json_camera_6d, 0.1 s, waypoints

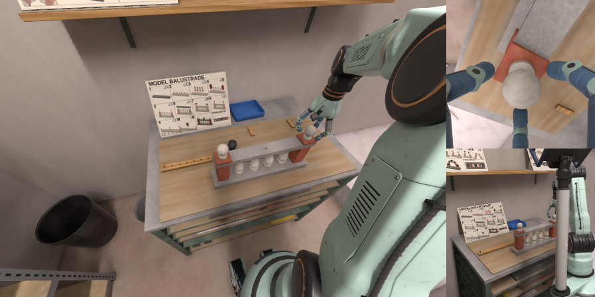R 345 -70 607, 0 64 76, -25 -74 62, 64, tips 0 -40 147, 35 20 147, -35 20 147. Base. Head -14 50. Camera 646, 0 -64 -77
{"arm": {"position": [0.345, -0.070, 0.607], "rotation": [-0.969, 0.189, -0.158, -0.246, -0.741, 0.624], "gripper": 0.064, "thumb": [0.000, -0.040, 0.147], "index": [0.035, 0.020, 0.147], "middle": [-0.035, 0.020, 0.147]}, "base": [0.000, 0.000, 0.000], "head": [-0.244, 0.872]}

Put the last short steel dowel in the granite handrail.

{"arm": {"position": [0.345, -0.076, 0.600], "rotation": [-0.969, 0.189, -0.158, -0.246, -0.741, 0.624], "gripper": 0.064, "thumb": [0.000, -0.040, 0.147], "index": [0.035, 0.020, 0.147], "middle": [-0.035, 0.020, 0.147]}, "base": [-0.001, 0.000, 0.000], "head": [-0.244, 0.873]}
